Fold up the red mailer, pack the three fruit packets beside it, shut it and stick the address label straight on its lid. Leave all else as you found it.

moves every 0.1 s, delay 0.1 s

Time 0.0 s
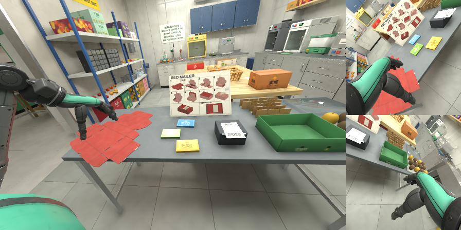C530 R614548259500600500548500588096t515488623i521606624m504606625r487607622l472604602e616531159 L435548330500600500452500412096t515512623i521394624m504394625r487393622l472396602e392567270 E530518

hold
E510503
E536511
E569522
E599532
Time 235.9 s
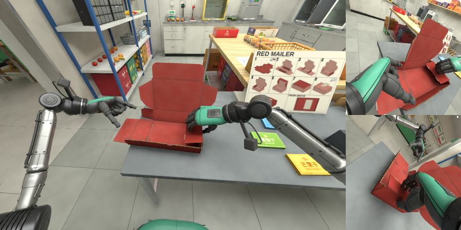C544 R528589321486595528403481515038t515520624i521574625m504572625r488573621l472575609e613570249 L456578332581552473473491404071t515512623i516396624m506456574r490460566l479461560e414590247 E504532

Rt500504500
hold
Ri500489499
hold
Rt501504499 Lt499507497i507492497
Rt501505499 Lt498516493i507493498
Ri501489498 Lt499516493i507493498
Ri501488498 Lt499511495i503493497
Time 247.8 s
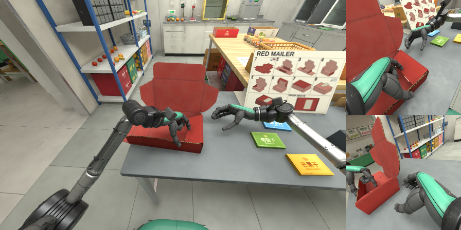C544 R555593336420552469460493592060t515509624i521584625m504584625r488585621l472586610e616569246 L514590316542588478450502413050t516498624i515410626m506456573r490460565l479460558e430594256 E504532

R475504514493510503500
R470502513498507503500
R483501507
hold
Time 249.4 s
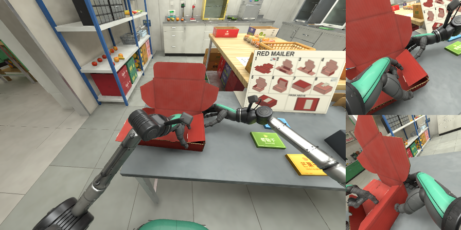C544 R538594341414547479477501597060t515509624i521584625m504584625r488585621l472586610e613571247 L518590316546588494481503402050t515498624i515411626m506456573r490460565l479460558e435597251 E504532

R496500497
R498500495 L501501500500499500500t500499500
R498500495
hold
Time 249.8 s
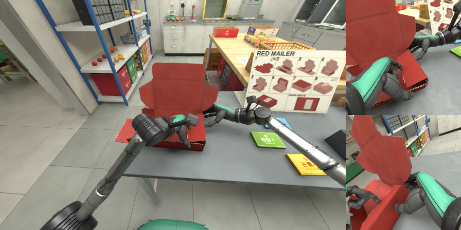C544 R537593339414547479477501597061t514509624i521586625m504584625r488585621l472586610e613571247 L518590316547588498488504401050t515499624i515411626m506456573r490460565l479460558e438598249 E504532

Rt501500500i500498500
Ri500497500
hold
Rt502500500
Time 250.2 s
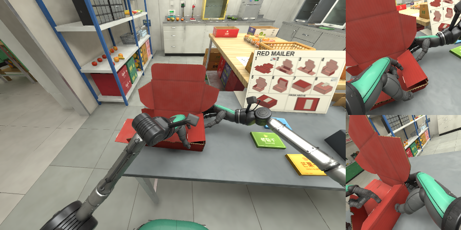C544 R536593339414547479477501597061t514509624i521585625m504584625r488585621l472586610e614571247 L518590316547588498488504401051t514499624i514411626m506456573r490460565l479460558e438598249 E504532

R499500498
R498500496i500497500 L501500501
R498500496 L501500502
R498501496t502500500 L501500503
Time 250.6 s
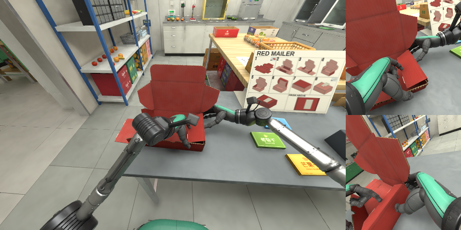C544 R536593338414547479477500597060t515509624i521585625m504584625r488585621l472586610e614571246 L519590316547588498488504401051t514499624i514411626m506456573r490460565l479460558e438598249 E504532

R498501497i500497501
hold
hold
hold
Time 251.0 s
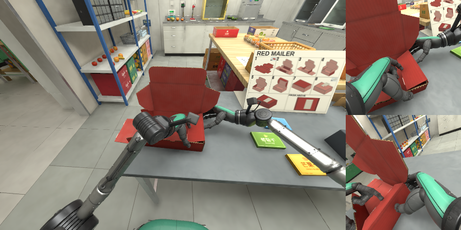C544 R536593338414547479477500597060t515509624i521584626m504584625r488585621l472586610e614571246 L519590317547588498488504401051t514500624i514411626m506456573r490460565l479460558e438598250 E504532

hold
L501502501496500501500
Ri501497499 L503504502492500501500e502495513
L503505502491502501500e498492516
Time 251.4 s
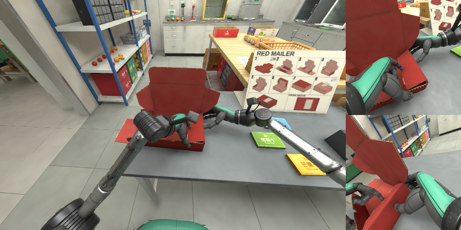C544 R536593338414547479477500597060t515509624i521584626m504584625r488585621l472586610e614571246 L519591317546589494488500401051t514500624i515411626m506456573r490460565l479460558e439598250 E504532

L502505501492504501500e497492515
Ri500498500 L502505500491506502500e501494514
L503506499489508502500
L505506498489510502500
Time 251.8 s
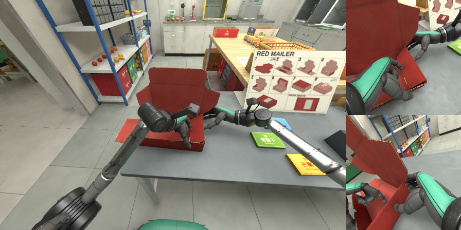C544 R536594338414547479477501597060t516509624i522583625m504584625r488585621l472586610e614571246 L520593316543588480481487403051t515499624i514410626m506456573r490460565l479460558e439595257 E504532

R500500499i499499500 L506505497490510503500e502491516
L506504496493509502500e496489518
L505503496495509502500e496491513
Rt500501501 L503502497497506501500
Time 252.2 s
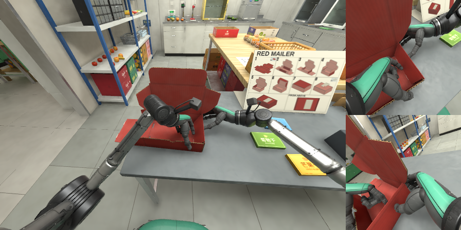C544 R536594337414547479477501597060t516509624i521583625m504584625r488585621l472586610e614571245 L522595314537585463469474409051t515499624i514409625m506456573r490460565l479460558e439591263 E504532

hold
Rt500502500i500501500
Rt500503500
Ri500499500m500499500 L502502498
Rt500509500i500496500m500497500 L504502496499503500500
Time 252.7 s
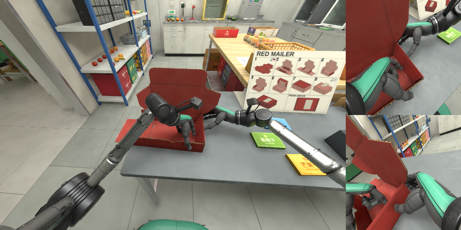C544 R536594337414547479477501597061t515508625i521584625m504584625r488585621l472586610e614571246 L522595314535585461466472410051t515499624i513409625m506456573r490460565l479460558e439590265 E504532

Rt501512499i500494500 L507503494498505500500
Rt501510500i500494500r500492500l500493500 L508503493498506500500
Rt502507500m500498500r500491500l500492500 L508503493498506500500
Rt502505500r500492500l500492499 L508503493
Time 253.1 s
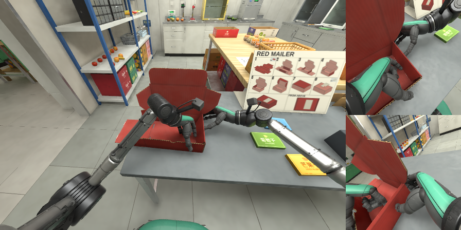C544 R536594337414547479476501597056t513510624i521581625m504582625r488585621l472586610e614571246 L523596313533585458463471412051t515499624i512409625m506456573r490460565l479460558e440590266 E504532

Rt502505500r500496500 L507503494498502500500e499498504
Rt503504500i500498500 L507503495e496496506
Rt503504500i500499500 L506503496498502500500e497496505
R497500500t503504500 Le499498502
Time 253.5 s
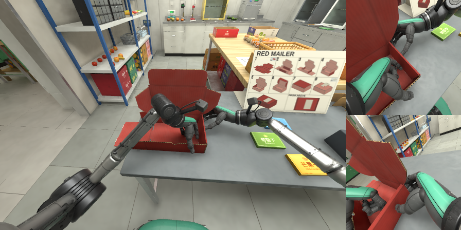C544 R537594337414547478476501597056t512509624i521578625m504580625r488575622l472577609e614571246 L525596311530584456461469413051t515499624i512409625m506456573r490460565l479460558e440589267 E504532

Rt503503500i500505500m500503500r500510500l500510500
hold
Rm500503500
Rt504502500i500503500
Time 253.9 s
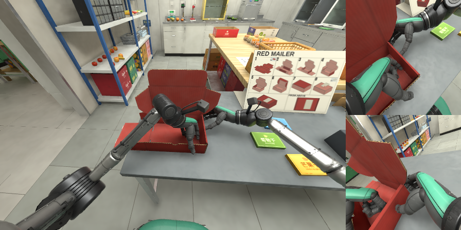C544 R536594337414547478476501597059t512508624i521582625m504582625r488582622l472584609e614571246 L526596311530584455460468414051t515499624i512409625m506456573r490460565l479460558e439588268 E504532

R499501500501505499500
R500502501501510497500t505503501i500501500
R502502500500514496500t505504501
R503502498500517497500t505506501
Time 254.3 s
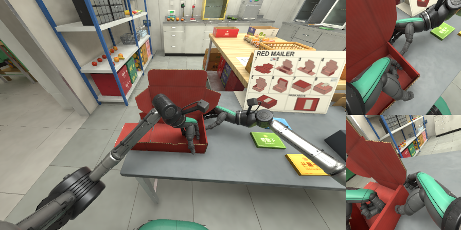C544 R537594338414548482480500598063t513506624i521584625m504584625r488585622l472586609e616569244 L526597311530584455460468414051t515499624i512410625m506456573r490460565l479460558e440588268 E504532

R503502497500519498500t505508501
R502502496501519498500t505509501
R500501495501516497500t505509500
R499500494500513497500
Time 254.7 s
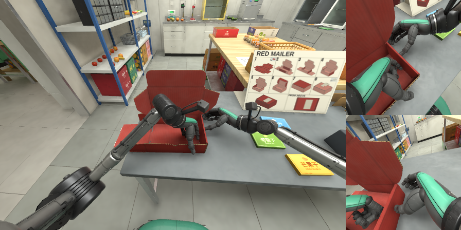C544 R540595338415553505507501600062t514507625i521584625m504584625r488585622l472586609e622562239 L526597311530584455460468414051t516499624i512409625m506456573r490460565l479460558e439588268 E504532

R498500489500508498500
R497500483500503499500
R496500478500500499500e507492487 L503500499500501499500
R495500477500498499500t504493501
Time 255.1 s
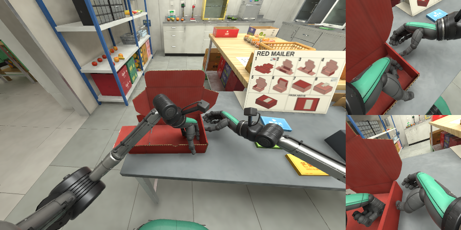C544 R540595333418556514518501598050t515519624i521584625m504584625r488585622l472586609e625561233 L526597310529584455460468414052t517500624i512411625m506456573r490460565l479460558e440588268 E504532

R494501476500494500500t504490501 L502500499
R493501476500491500500t504487501
R494501484t504485501
Rt505484501
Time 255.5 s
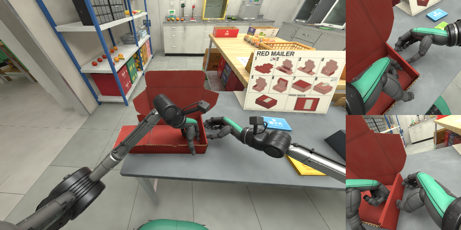C544 R539595323418557509511500599049t515519624i521584625m504584625r488585622l472586609e628554230 L526597310529584455460467414052t516501624i512412626m506456573r490460565l479460558e439588268 E504532

Rt505486500
hold
Rt506491500i501498500 L503500500500500499500
L504500497500496499500
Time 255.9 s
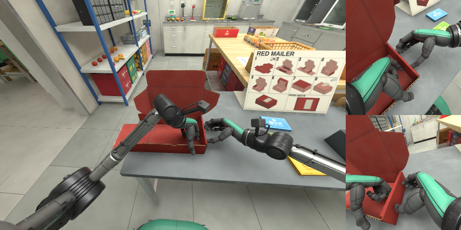C544 R539595322418557507509500600062t514507624i521586625m504584625r488585622l472586609e628553229 L526597310529584454460467414052t515501624i512413626m506456573r490460565l479460558e439588268 E504532

Rt506495500 L505500493500492499500
Rt506497500i501498500 L506500493500494499500
Rt506500500 L507500495499498499500i503498500
Rt506502500 L507501497
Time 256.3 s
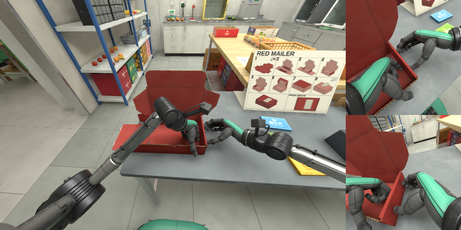C544 R539595322418557507509500600066t515502624i521583625m504584625r488585622l472586609e629553229 L527597308533584457468467411049t515499624i512412625m506456573r490460565l479460558e440590266 E504532

Rt506504500 L506501497499502499500t500498500i503499499
Rt506505501 L505501496499502499500
Rt506507501
Rt506508501
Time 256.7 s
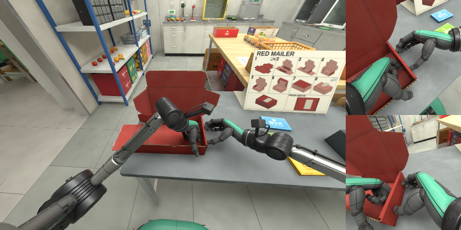C544 R539595322418557507509500600066t515502624i521583625m504584625r488585622l472586609e629553229 L528597308533584456468466411049t515498624i512411624m506456573r490460565l479460558e441590267 E504532

R496500501500500501500t506509501i501500501
Rt506510500 L504500498
Rt506511500 Lt500503501i503496502
hold
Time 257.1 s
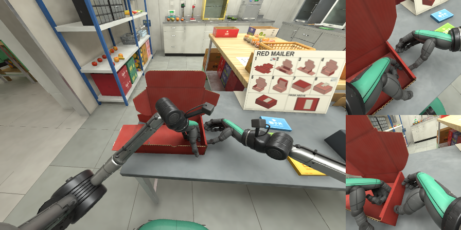C544 R539595322418557507509501600064t515505624i521584626m504584625r488585622l472586609e629553229 L528597308533584456469466411049t515497624i512410624m506456573r490460565l479460558e441590267 E504532

Rt505509500 Lt500503500
Rt506509500 L504501496497502500500i503496500m500500502r500500501l500501501e501498503
Ri500499499 L503502494493502501500i504495500e499493509
L503503492489502502500t500501500i505495500e500492510
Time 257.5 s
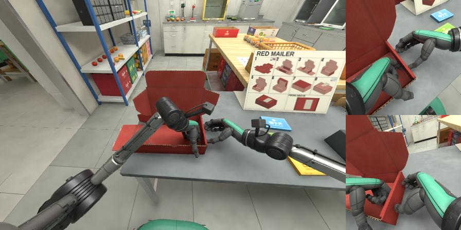C544 R539595322418557507509501600061t515508624i521585626m504584625r488585622l472586609e629553229 L528597308532583455469465412053t515500625i512408625m506457573r490460565l479461558e441589267 E504532

L503503491488502503500i506497500e503493509
R497500501i500499500 L503505491490502503500i507499500e502495507
Li507503501e501499503
L503507493i507505502
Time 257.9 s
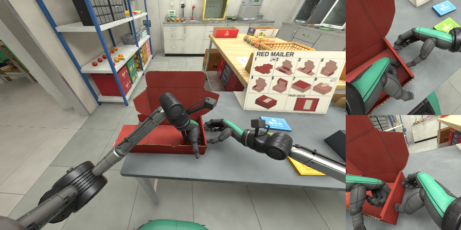C544 R539595322418557506508501600060t515510624i521585625m504584625r488585622l472586609e629553230 L528596306529579446471453416058t515501625i512400624m506456574r490460566l479461559e441585272 E504532

Ri501498500 Li507507503
Li507508503
L504508493i507509503
Li507510503
Rt507507501i500498501 L504509493i507511503
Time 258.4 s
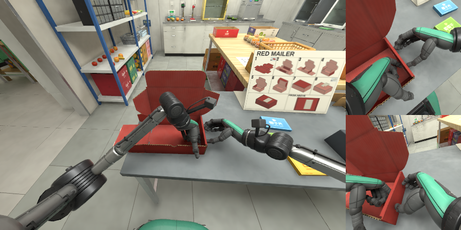C544 R539595321418557506508501600059t515510624i521585625m504584625r488585622l472586609e629553229 L527596306529579446472454416058t515501625i514401624m506456574r490460566l479461559e440585272 E504532

L504509492495503499500i507512503
Li507512502
Rt507507500 Li507512502
Ri501500500 L505509492495503500500
Li506510502
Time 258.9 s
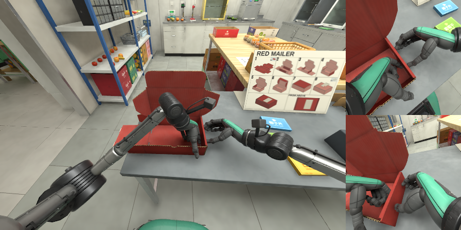C544 R539595321418557507508500600058t514509625i521581626m504584625r488585622l472586609e629553229 L527597306530579446472453416056t515501625i515405625m506456574r490460566l479461559e440585272 E504532

Ri501502499
Ri501503499
Li505509501
Rt508508499i501504500
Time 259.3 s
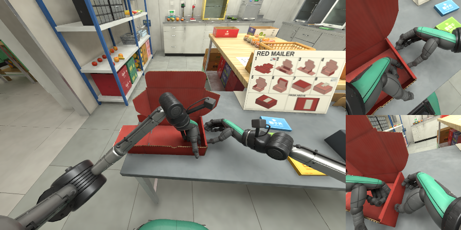C544 R539595321418557506508501600059t515509625i521581625m504584625r488585622l472586609e629553229 L527597306530579446473453416055t515501625i516406626m506456574r490460566l479461559e440585272 E504532

R498499502t503506500i500495501m500495500r500495500l500493500 Li505508501
R499499502500500500500t501510500i500489501m500489500r500489500l500488500 L505509491
R501498501t501513500i500488501m500488500r500488500l500487500 Li504504501
R502498500501499501500t501512500i501495500m500490500r500489500l501494500 L504508494
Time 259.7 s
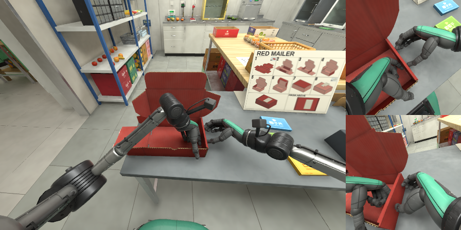C544 R539595321418557506508501600052t514511624i520577625m504579625r488580622l472580609e629552229 L527597305529578445472452417053t515502624i517411626m506456574r490460566l479461559e440585272 E504532

R503497499500497499500t501509500i501495500r500495500l501496500 Lt499497500i503499501
R505494498500494494500t501510498i501490498m500497499r500497500 L502508496t498495500i502496500
R507491497501491490500t502524493i500483496m501493498 L502509497t497494500i502494500
R507490497504488490500t503530488i499482494m501491497 Lt497494501i502492500
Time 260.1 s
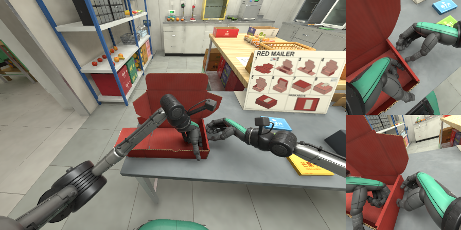C544 R541594321420560502504501600029t515525624i521569625m504569625r488570622l473572609e630550229 L528598305529578445471452417054t517505624i518414627m506456574r490460566l479461559e441586272 E504532

R505490497505486491500t499493502i500506501m500501501 Lt496494501i499490500
R505490498506486492500 Li499489499
R505489497506486492500i501511503 Lt495494501i498487498
R505490496506486491500 Lt495493501i499486498
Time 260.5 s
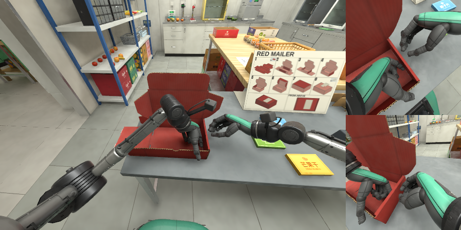C544 R543590319430571493485494599018t515532623i521565624m504566625r488569622l473571609e631547230 L528598305529578445470452417053t517503624i518414627m506456574r490460566l479461559e441586272 E504532

R504490497506486491500m500501500 L501509498i499484497
R504491497506486492500 Li498483497
R504491497506486492500 Li497482496
R504490498506486492500 L501509500t497494501i497482496
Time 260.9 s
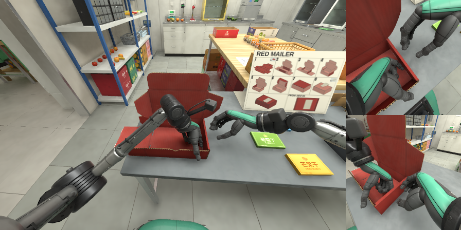C544 R545586317440579487466489593028t515525624i521568625m504568625r488569622l473571609e631546231 L528597305529578445470452417052t515502624i517412627m506456574r490460566l479461559e441586272 E504532

R504490497505486492500 L500509500i497481495
R504491497505486492500 L500509500i497480495
R503493498506486492500 Li497479494
R500496501508485494500 Lt498495500i497479494
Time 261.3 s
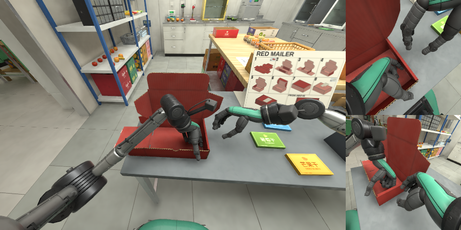C544 R547582314455588483444487582029t515525625i521568625m504569625r488569622l473571609e630546234 L529597304529578444469452418052t514500625i516410626m506456574r490460566l479461559e441586272 E504532

R498498503509485496500 L500508501i497478494
R497499504508485496500
R497499504508485496500e496504511 Lt499497500i497478494
R497499504509485496500 Lt500498500i497477494
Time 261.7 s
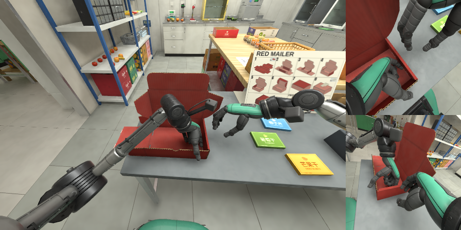C544 R547580315466593486426482565029t515525625i521568625m504569625r488569622l473571609e628549238 L529597304529577444469452418051t514498625i515409625m506456574r490460566l479461559e441586272 E504532

R498500504509486496500 Lt500499500
R497500503508486496500 Lt499500500i497476494
R498500503508485496500 Lt500501500i497476493
R498500504509485496500 Li497475492
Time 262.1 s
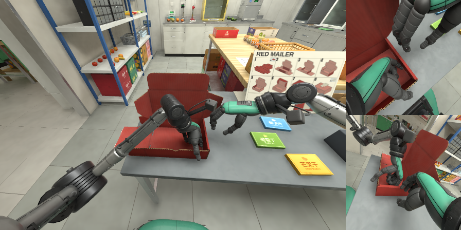C544 R546580316473596491414480548029t515525625i521568625m504569625r488569622l473571609e626551242 L529597304529577444469452418050t514498624i515409626m506456574r490460566l479461559e441586272 E504532

R498500504509485497500 Lt500501500i497474491
R498499503509485497500 Lt501502500i497473490
R497499503509486496500 L500509502i497474489
R498499503509486496500 Lt501502500i497474489
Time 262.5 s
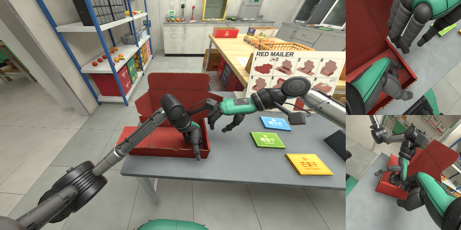C544 R545579317480598500404480521029t515525625i521568625m504569625r488569622l473571609e624553247 L529597304529577444469452418052t514499625i515407627m506456574r490460566l479461559e441586272 E504532

R498500503506488497500 Li497476490
R500501503503494498500 L499509502i497480490
Li497484491
Li497486492
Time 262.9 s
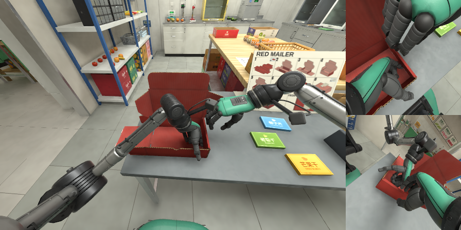C544 R545579317484598507401483504029t515525625i521568625m504569625r488569622l473571609e622554250 L529597304529577444469452418055t515501625i515405627m506456574r490460566l479461559e441586272 E504532

Li497487495
hold
L499507501i496487497
R499500500 L499508501i496488498
L499509501
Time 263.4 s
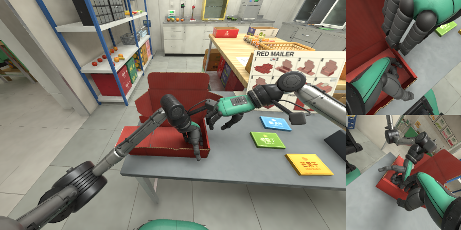C544 R545579317484598507401484504029t515525625i521568625m504569625r488569622l473571609e622554249 L529597304529577443469452418056t515501625i516404622m506456574r490460566l479461559e441586272 E504532

Li496487499
hold
Li495486498
hold
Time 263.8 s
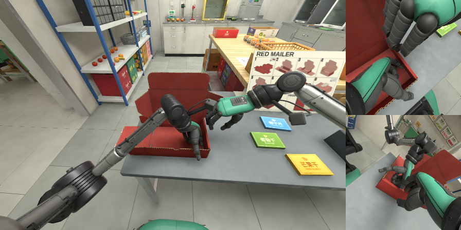C544 R544579317484598507401484504029t515525625i521568625m504569625r488569622l473571609e622554249 L529597304529577444468453418055t515501625i516406624m506456574r490460566l479461559e441586272 E504532

R495506503496500502500
R490512505493500504500
R492515504495500503500 L499510500i495485496
R497514502
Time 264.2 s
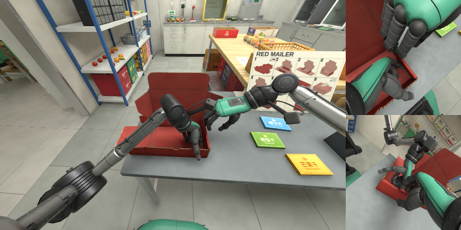C544 R542581318481598502402481505029t515525625i521568625m504569625r488569622l473571609e620556252 L529597305530578444468453418055t515501625i515406626m506456574r490460566l479461559e441586272 E504532

R500509501 L499509499
Li495483495
hold
Li495484494
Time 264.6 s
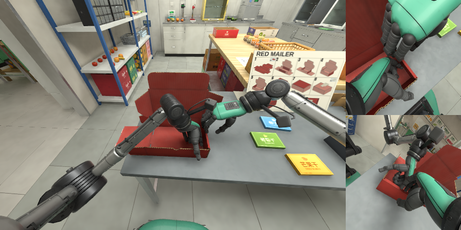C544 R541585318480598501402480505029t515525625i521568625m504569625r488569622l473571609e620557251 L529597305530578444468453418055t515501625i515406626m506456574r490460566l479461559e441586272 E504532

hold
L499509500i495484493
R500501502499500500500 Li495483492
R501501503 Li496484492
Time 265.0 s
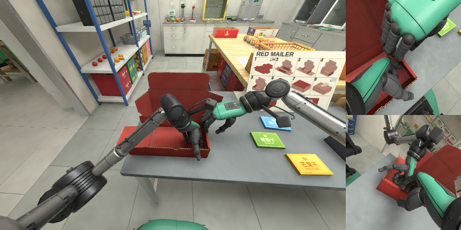C544 R541585318480598501402480505029t515525625i521568625m504569625r488569622l473571609e620557251 L529597304529578444468453418055t515501625i515406627m506456574r490460566l479461559e441586272 E504532

Li496484491
Li496486491
Li496487491
hold
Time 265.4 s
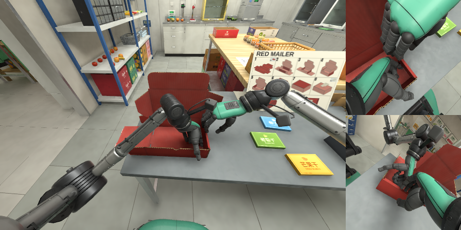C544 R542585318480598500402480506029t515525625i521568625m504569625r488569622l473571609e619557252 L529597304529577444468453418055t515501625i515406627m506456574r490460566l479461559e441586272 E504532

R500501501 Li496488495
R500504500 L498507501i496488498
R500507500 L498508501i496488499
R500508501 Li496488500
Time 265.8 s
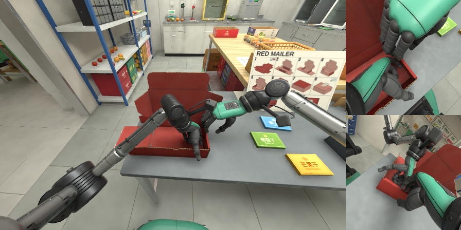C544 R541585318480598500402480506029t515525625i521568625m504569625r488569622l473571609e619557251 L529597304529577443468452418055t515501625i515405621m506456574r490460566l479461559e441586272 E504532

R500510501 L499509501
R500510501i500502501 L499510500i496488499
R500510501 L499511500
Ri500504502m500501501
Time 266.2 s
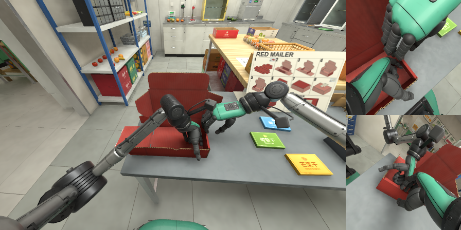C544 R542586318479598501402479506027t515525625i521566624m504568625r488569622l473571609e619558251 L529597305529578444468453418055t515501625i515406624m506456574r490460566l479461559e441586272 E504532

Ri500505502 L499510500
Ri500506502 Li496486497
Rm500502501
R499511501i500507502
R499512501m500502502 Li496485496
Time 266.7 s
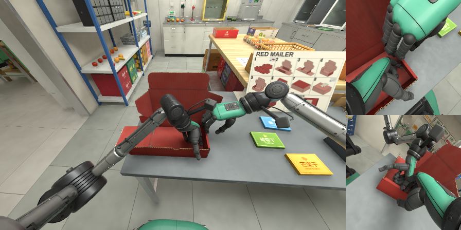C544 R542586318479598501402479506027t515525625i521566625m504568625r488569622l473571609e619558251 L529597305530578445469453417054t515501625i515407626m506456574r490460566l479461559e441586272 E504532

R499514501i500508503 L499510500
Ri500509503m500503502 L499510500i497485495
R499515501
R499516501499500498500i500511502 Li497486494
